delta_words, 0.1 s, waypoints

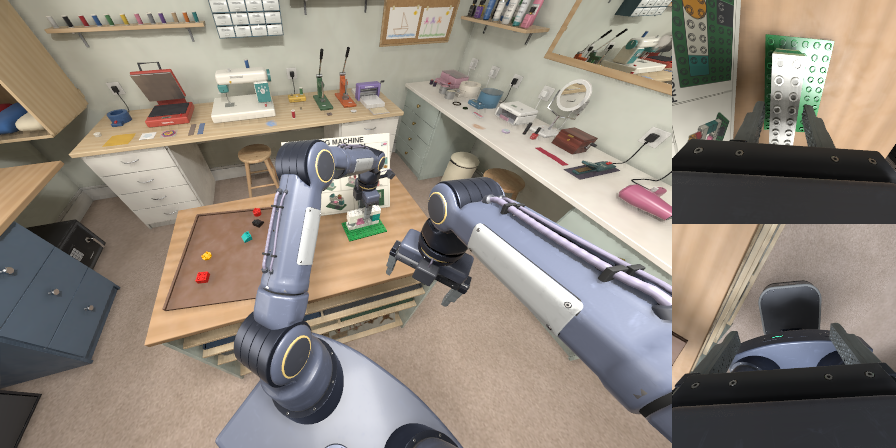R 168 428 212, 0 100 0, 82 0 -57, 110. L 107 609 600, 0 100 0, 31 0 -95, 45. Base. Camera 691, 0 75 66, 100 0 0

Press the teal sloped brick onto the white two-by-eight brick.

R right 0 tipaway 0 L left 2 up 15 tipaway 0 B500500500
